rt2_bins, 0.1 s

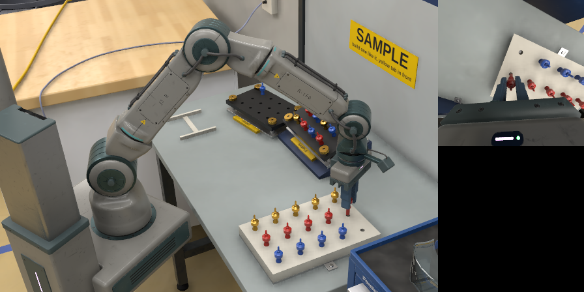R 355 -471 878, 0 1 -100, -100 4 0, 18. Base. Camera -667 -939 1782, 64 53 -55, 60 -80 -7

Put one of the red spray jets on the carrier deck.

0 135 137 141 128 128 128 255 128 128 128
